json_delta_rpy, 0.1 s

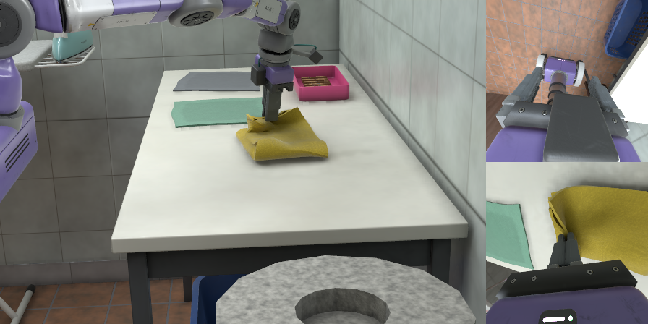R 459 -612 835, 23 8 -97, -91 -34 -25, 5. L 429 -13 1015, 0 0 -100, 0 -100 0, 94. Camera -1184 -518 1268, 95 -2 -31, -3 -100 -3

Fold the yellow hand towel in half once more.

{"right": {"grip": 0.38}}
